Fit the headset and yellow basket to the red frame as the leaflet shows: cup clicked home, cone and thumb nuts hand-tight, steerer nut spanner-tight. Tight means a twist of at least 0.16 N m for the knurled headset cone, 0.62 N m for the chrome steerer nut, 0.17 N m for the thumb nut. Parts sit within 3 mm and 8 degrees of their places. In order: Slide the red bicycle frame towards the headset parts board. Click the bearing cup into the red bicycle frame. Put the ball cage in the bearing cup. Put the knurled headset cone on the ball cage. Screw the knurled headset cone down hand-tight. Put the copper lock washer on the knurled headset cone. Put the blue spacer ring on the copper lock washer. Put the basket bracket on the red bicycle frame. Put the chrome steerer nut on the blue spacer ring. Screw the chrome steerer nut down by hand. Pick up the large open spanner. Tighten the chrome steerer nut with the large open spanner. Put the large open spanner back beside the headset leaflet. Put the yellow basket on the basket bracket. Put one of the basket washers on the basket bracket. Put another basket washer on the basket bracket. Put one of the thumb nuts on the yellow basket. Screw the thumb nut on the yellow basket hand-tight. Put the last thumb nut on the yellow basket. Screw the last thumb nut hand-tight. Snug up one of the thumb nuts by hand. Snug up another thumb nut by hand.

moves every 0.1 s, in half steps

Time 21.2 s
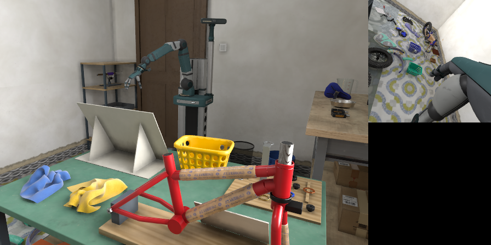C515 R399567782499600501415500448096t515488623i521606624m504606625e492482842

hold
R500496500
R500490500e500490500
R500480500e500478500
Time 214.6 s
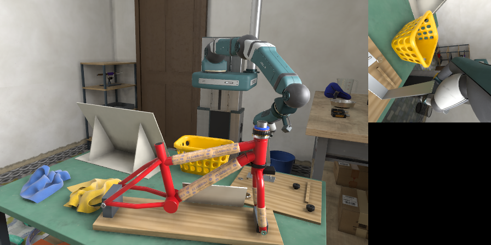C515 R576571492535581546420501560000t515540623i518549624m507545562e561492532

R496428493492494489500
R495418485486488481500t505522490
R494418481482484475500
R492422479481482475500
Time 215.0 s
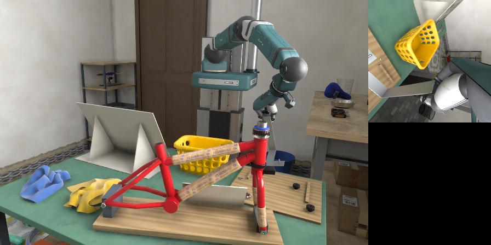C515 R575555488543580542416518552000t516541623i518549624m507545562e559474534

R492424479481480475500
R494424479479480476500
R493424477479478478500
R493424477479478480500t505522490
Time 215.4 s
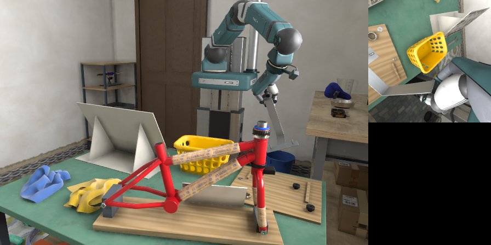C515 R574539483551578537415539534000t516541623i518549624m507545562e555458539

R493424477477478480500
R494424479476476483500
R493426477476476483500
R495430475476474485500
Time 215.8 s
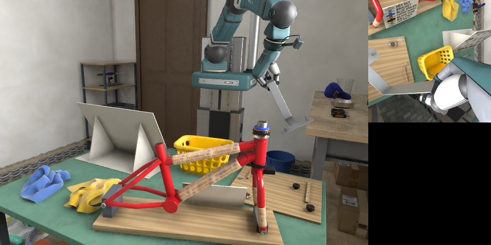C515 R573524478555577533417554512000t516541623i518549624m507545562e552447546

R494436473477474487500
R494440471477474487500
R495444466477474488500t505522490
R497450464476472491500
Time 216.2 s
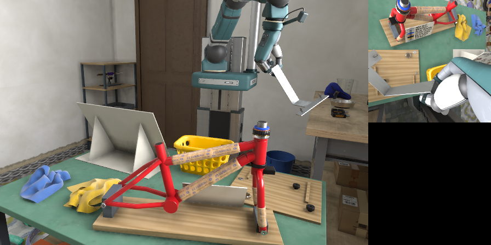C515 R572512472555577532422561487000t517540623i518549624m507545562e550442550

R496458462476472491500
R498460460474472493500
R497464458474472495500
R499470455474474495500
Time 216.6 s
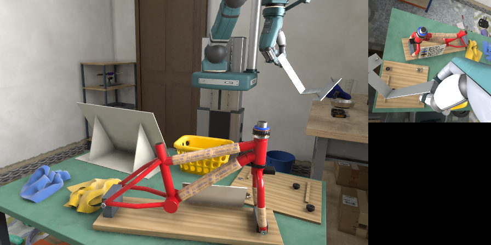C515 R572504463552580529431560460000t517540623i518550624m507545562e549440551

R500478453475474497500
R502480451475472499500
R502484451473472499500
R503488448474474501500
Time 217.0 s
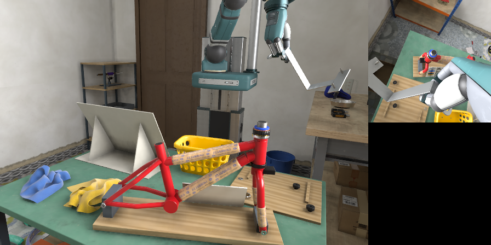C515 R571501452547585525442551437000t517540623i518550624m507546562e548442549

R505492448474474501500
R507496445474474503500
R506498443475474505500i503480490
R506498443473474506500
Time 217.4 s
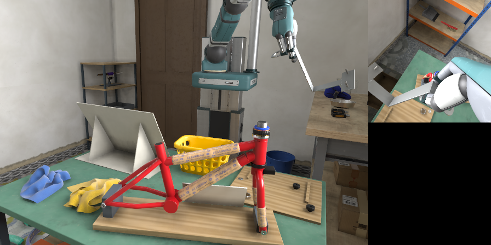C515 R572500440540590518455537419000t517540623i518550624m507545561e548447545

R507498445473474508500
R507496445473474508500
R509498445473476510500
R509498445473476510500
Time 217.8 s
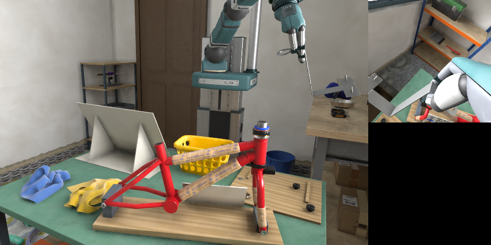C515 R572500428532594508470518406000t516541623i517550624m507545561e549454541

R509500445474476512500
R507506447474478512500
R505538458479484508500t505521491
R504566472485490505500
